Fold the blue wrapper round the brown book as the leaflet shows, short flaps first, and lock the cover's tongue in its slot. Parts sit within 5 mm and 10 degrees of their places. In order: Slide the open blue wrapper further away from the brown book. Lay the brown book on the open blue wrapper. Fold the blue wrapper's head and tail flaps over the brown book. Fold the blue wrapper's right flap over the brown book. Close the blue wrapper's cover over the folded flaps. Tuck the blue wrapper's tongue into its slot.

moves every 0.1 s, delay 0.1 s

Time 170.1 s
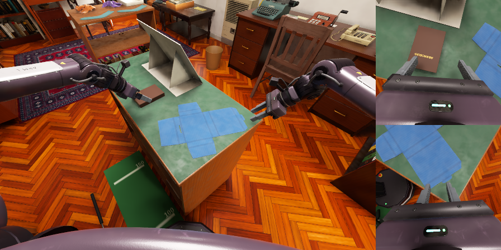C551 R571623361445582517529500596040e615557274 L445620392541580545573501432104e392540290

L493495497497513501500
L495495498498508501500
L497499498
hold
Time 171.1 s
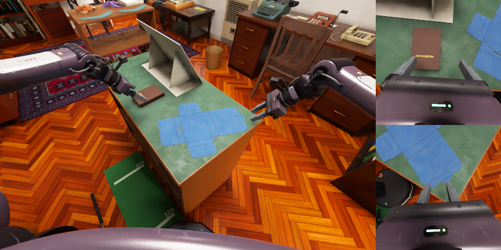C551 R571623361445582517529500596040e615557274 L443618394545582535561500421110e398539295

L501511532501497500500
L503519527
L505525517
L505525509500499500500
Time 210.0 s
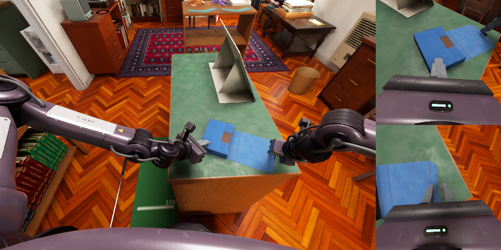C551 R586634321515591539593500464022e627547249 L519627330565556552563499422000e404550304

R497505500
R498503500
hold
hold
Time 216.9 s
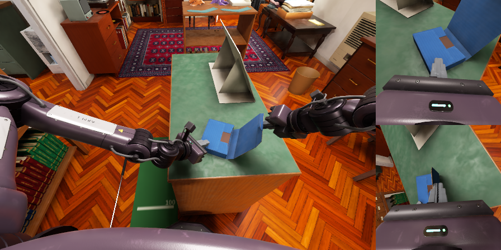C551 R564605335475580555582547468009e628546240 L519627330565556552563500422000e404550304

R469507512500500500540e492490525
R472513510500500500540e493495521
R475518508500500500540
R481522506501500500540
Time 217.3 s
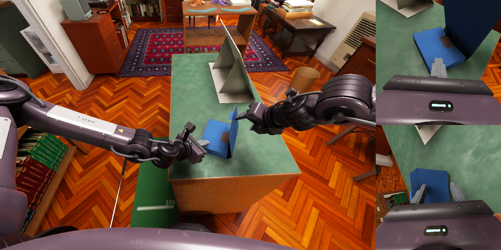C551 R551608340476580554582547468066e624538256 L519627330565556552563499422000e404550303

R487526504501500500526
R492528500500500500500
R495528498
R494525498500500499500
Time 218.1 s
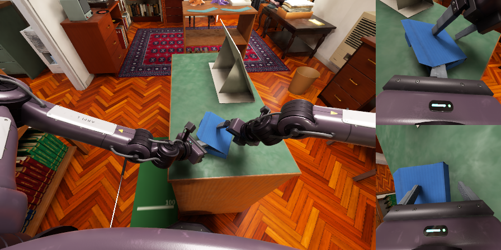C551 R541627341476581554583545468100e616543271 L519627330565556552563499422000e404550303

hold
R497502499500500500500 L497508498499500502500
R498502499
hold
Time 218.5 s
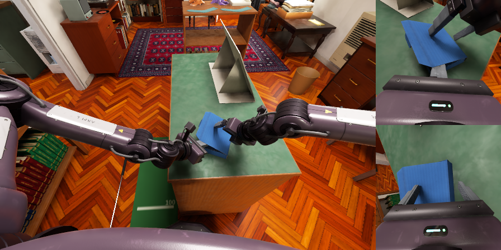C551 R540627341476581554583546468100e616543272 L519627330564556552563500422000e404550303

R497501499e503498495
R493501499
R488500498
R489501498 L495505497
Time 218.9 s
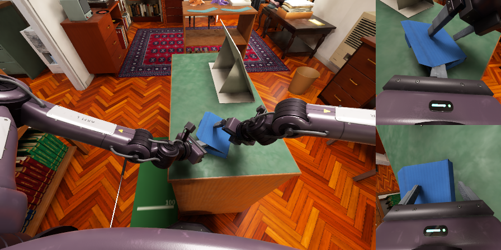C551 R538626341476580555583546468099e615542273 L519627330564556552563500422000e404550303

R491502498 L493503495e501506501
R494502497499500497500 L491500488e496510498
R496502496498500495500 L488498481e495506497
R495502498497499492500 L480499481e490505492
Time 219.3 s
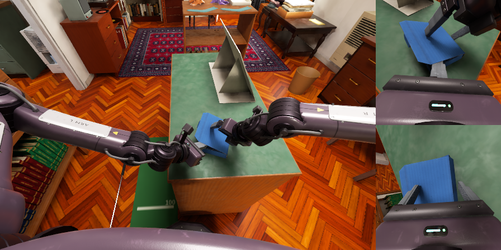C551 R536626340479582553584543467100e612541276 L516626325564557551563500422000e399552299

R496501500496500489500 L472502485500501501500e479509483
R495502500495500488500 L470505494498506503500e476503480
R495501501495500489500 L472509502496511506500e481497484
R498501501497500493500 L474511508495513508500e491492491
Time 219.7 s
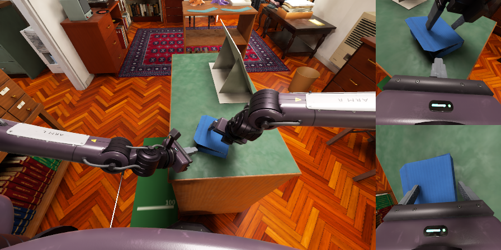C551 R535627340492588547590526465100e602536286 L505628322565562544556501417000e386554288

L476511511495513508500
L484510518496511506500
L493511525497507504500
L505510530499504502500
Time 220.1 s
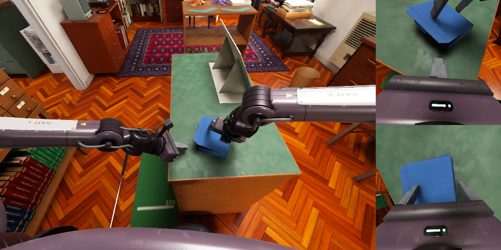C551 R535627340494588547591524465100e601536287 L498632328565570531543500409000e384551286

L514509530
L522505516
L524502501
L520500494
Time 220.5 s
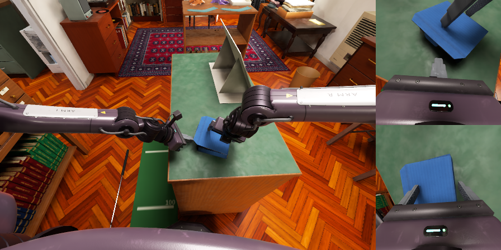C551 R535627340494588547591524465100e600536286 L507635337565571528540500408000e395552296

R498500499 L513500494e519498515
L507500496
R498501499500500499500 L500500498500500500500
R498502499499500497500 L486500503
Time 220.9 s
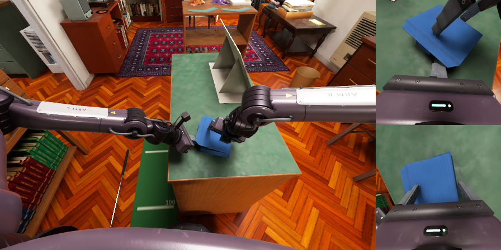C551 R535627340495588547591524465100e600536287 L511635336565571529540500409000e398552299

R497502500498500494500 L475499509
R497503500497500491500 L478492512
R497503500496500489500 L489483514
R498502500497500492500 L504481517
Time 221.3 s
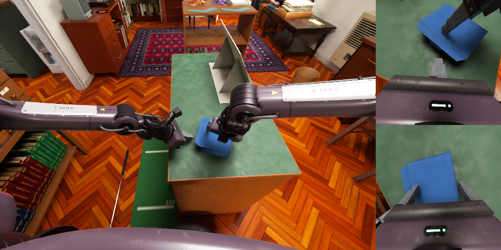C551 R534628340504590544593513465100e595535291 L504632341565570529541500409000e393550295

L514484517
L517492512
L513499507
L506501503
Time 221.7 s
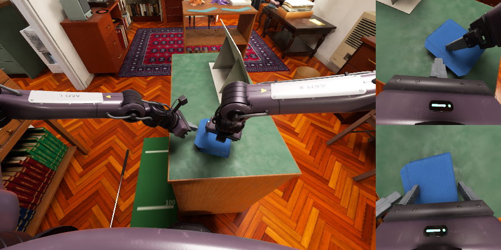C551 R534629340508590542593509464100e589534293 L510626347565571528540500409000e398548299

L500501500
hold
hold
R499501499
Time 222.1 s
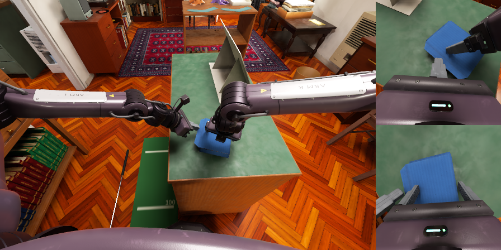C551 R534628340508590542593508464100e589534293 L510626348565571529541500409000e399548299

hold
hold
R499501498 L499501498
hold
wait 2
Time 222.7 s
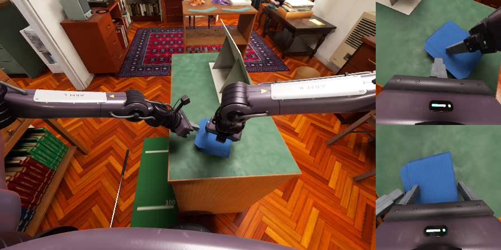C551 R534629340508590542593508464100e590534293 L510626347565571529541500409000e399548299

R497500500 L496505498
R495500501 L494510497
R494500501 L495513498
R495500501 L497513500
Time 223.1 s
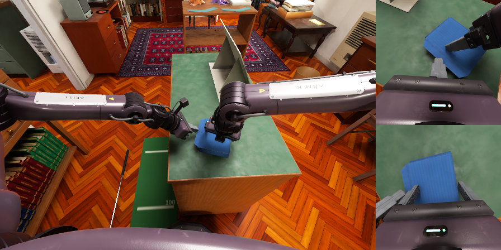C551 R533629340508590542593508464100e589534294 L509629347565571529541500409000e398549299

L500511499
L501510498
hold
L500503498e511498507
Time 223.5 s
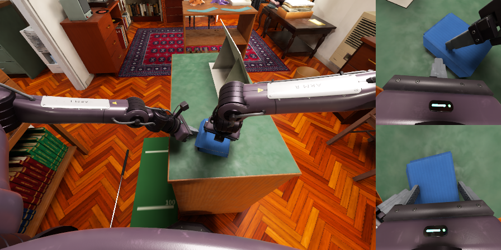C551 R533629341508590542593508464100e588534294 L509633347565571529541500409000e399551300

L501500498e511496507
L502499498
L502499497500500500500
L503499497
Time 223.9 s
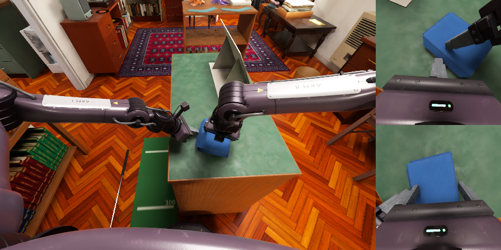C551 R533629341508590542593508464100e588534294 L510633346564571529541500409000e400550300

R497501499 L504501497
L504502497
R497502499 L504502497
L504502497
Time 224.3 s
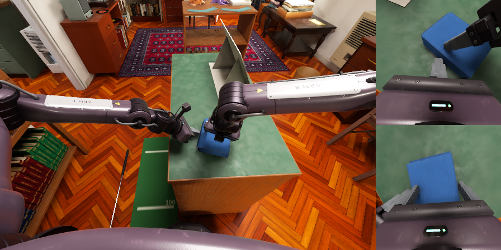C551 R533629341508590542593508464101e588534294 L511634346564571529541500409000e401551301

R497503499 L504502497
L505502496
L505502496
L503502496
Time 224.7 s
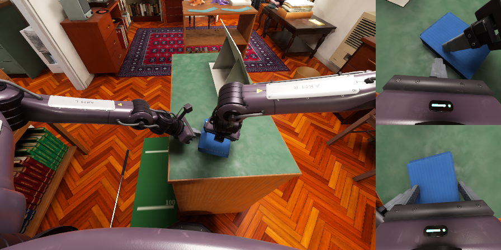C551 R533629341509590542593508464100e588534294 L513634346564571530542501409000e402551302

L490501497
L478501498
L481500501
hold
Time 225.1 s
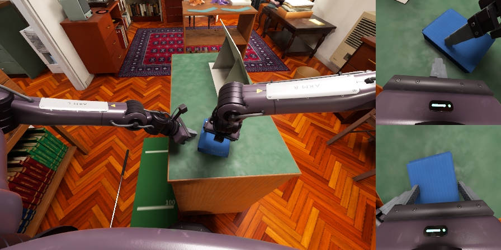C551 R532629341508590542593508465100e588534294 L507634346564571529541500409000e397551298

hold
R500502500
L499500499
hold
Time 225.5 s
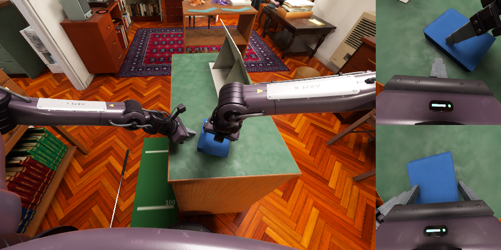C551 R532629341508590542593509465100e588535294 L507634346564571529541500409000e397551298

R500498500500497500500 L498500498500501500500
R502493501500492499500 L497500494500502500500
R503490505500487498500 L496498488500505501500
R503493511499483498500 L494497482500508502500
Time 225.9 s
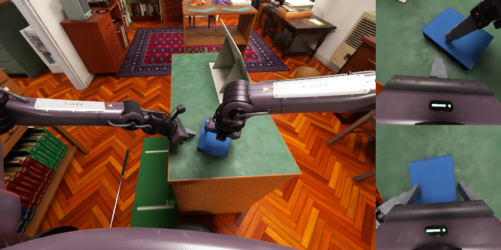C551 R533627342504590543597507476100e592533292 L506634343565571526537500407000e396550297

R503497517499482498500 L493497478500510503500
R502500519499482498500 L493497476500511503500
R501500520499482498500 L493496475500511503500e504489502
R501499519500482499500 L493496475499511503500
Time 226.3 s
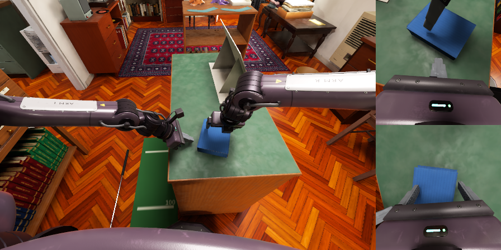C551 R535626349496591541600504500100e595533290 L504632334565574517524501403000e394548295

R502499518500482499500e509499493 L495496475499511503500
R502500518499482498500 L498496475500511503500
R501499519499482498500 L503497477500511503500
R502500518500482498500 L510499481500511503500
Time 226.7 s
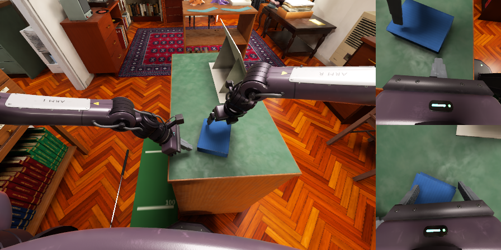C551 R536625358487592537596502528100e596532289 L503629323564577506507502400000e392544294

R503500518500482498500 L517501485499511502500
R503500518499483499500 L521501490499511502500
R505502520499486499500 L521502492500511503500
R508504524500491499500 L520502493500511503500
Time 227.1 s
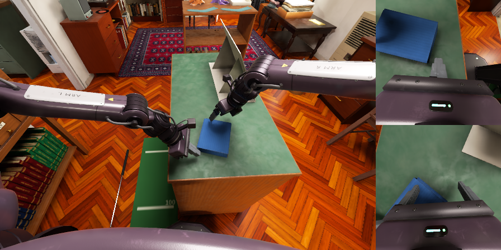C551 R538625368479593531584501554100e592533291 L512630317560580493488501401000e403542301

R509509523500496499500 L519502494500510502500
R509517516 L516502495500508502500
R505517505501500500500 L511501499500506502500
R499508494 L507500507e523496509
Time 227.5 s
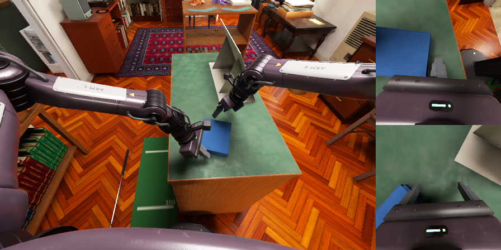C551 R542631375479593530582500558100e589537293 L520630316555582485475500403000e413541306

R496500488 L503500510e519497507
R496499490 L500501507
R497500494 L499501504
R498501496 L499501502
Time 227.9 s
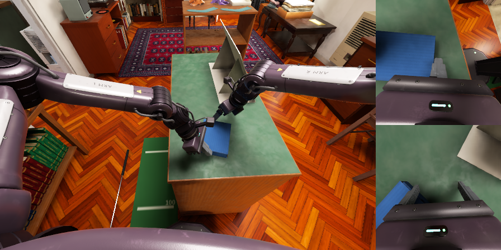C551 R541632372479593531582500557099e591536293 L521631319555582485474500403000e415540307

L499501501
hold
hold
R501497503 L495497492
R505492507500500500511 L490491486
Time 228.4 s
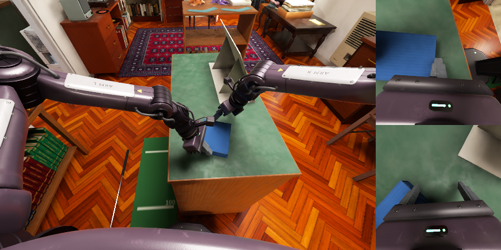C551 R541632371478593531582500557100e591536293 L521631319555582485475500403000e414540307

R511481507500500500500 L481476486
R518471502 L473461489500500500540
R522465496 L470455492500500500540
R524464491 L471457494500500500540
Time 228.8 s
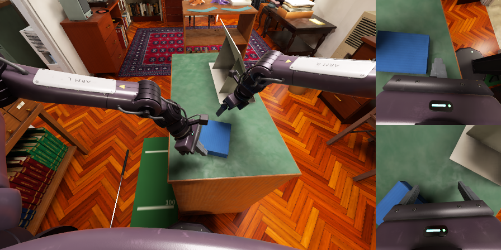C551 R546624374479593531582500557102e593533290 L514620314555582486475500403000e406535301

R523465490 L477467496500501500540
R521468491e514486481 L484479498499501500540
R515477493 L491491500499500500540e505492500
R508486495 L496498500500500500540
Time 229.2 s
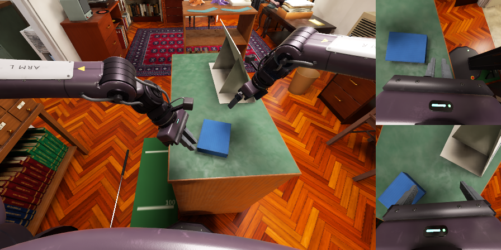C551 R557608371478593531582500557110e600525282 L505605313556582485475500403022e395530293

R503494498 L499500499500500500540
L499501499500500500540
L498501499500500500540
L498501499500500500531
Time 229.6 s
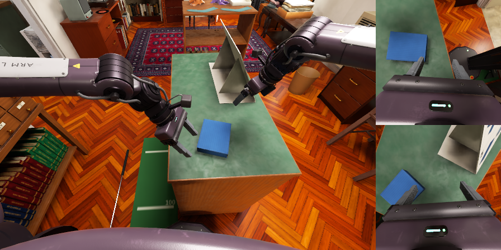C551 R559604369478593531582500557110e601523280 L504604313556582485475500403087e395529292

R499500499
hold
hold
R499499499 L498501499
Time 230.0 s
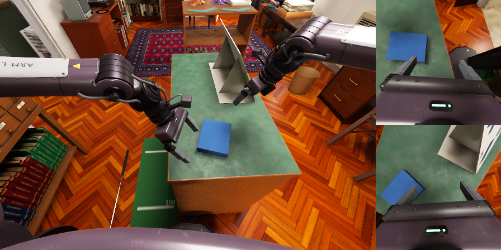C551 R560604369478593531582500557110e601523280 L504604313556582485475500403110e395529292

hold
hold
hold
hold
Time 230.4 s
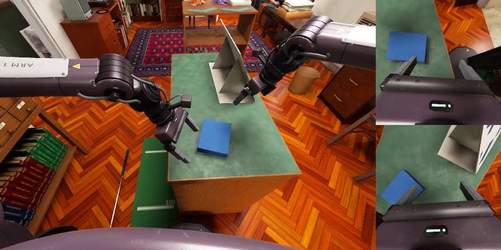C551 R560604369478593531582500557110e601523280 L504604313556582485475500403110e395529292

hold
hold
hold
hold
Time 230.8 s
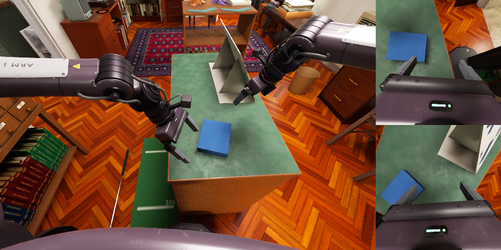C551 R560604369478593531582500557110e601523280 L504604313556582485475500403110e395529292

hold
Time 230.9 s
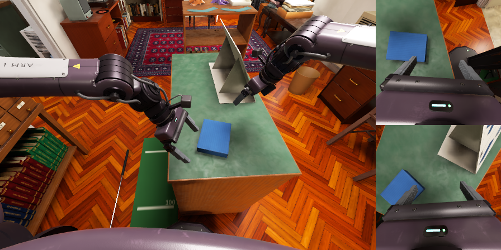C551 R560604369478593531582500557110e601523280 L504604313556582485475500403110e395529292

hold
hold
hold
hold
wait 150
done
